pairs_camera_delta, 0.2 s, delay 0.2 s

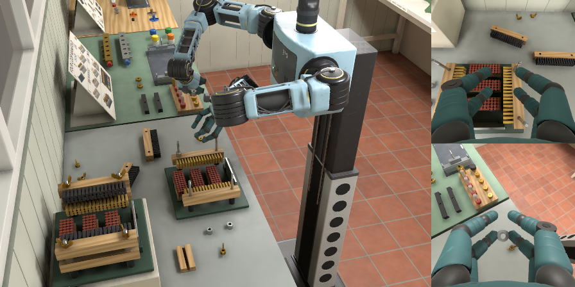R -81 -218 1814, 20 17 96, 96 16 -23, 13, tips 19 -15 131, 19 15 131, -19 15 131, -19 -16 131. L -53 -38 1601, -69 66 29, -23 -58 78, 34, tips 19 25 131, 19 -25 131, -19 -25 131, -19 25 131. Base. Camera 1115, -1 -81 -59

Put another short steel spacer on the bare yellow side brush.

R: position x=+34 y=+58 z=-116 rotation rx=+0.0 ry=+0.4 rz=+0.0 grip=+1 thumb thumb_x=+0 thumb_y=+0 thumb_z=+0 index index_x=+0 index_y=+0 index_z=+0 middle middle_x=+0 middle_y=-7 middle_z=-3 ring ring_x=+0 ring_y=+7 ring_z=-3 | L: position x=+15 y=+87 z=-97 rotation rx=-0.6 ry=-0.1 rz=-0.7 grip=+1 thumb thumb_x=+0 thumb_y=+0 thumb_z=+0 index index_x=+0 index_y=+0 index_z=+0 middle middle_x=+0 middle_y=+0 middle_z=+0 ring ring_x=+0 ring_y=+0 ring_z=+0 | base forward=+0 left=+0 turn_left=+0.0
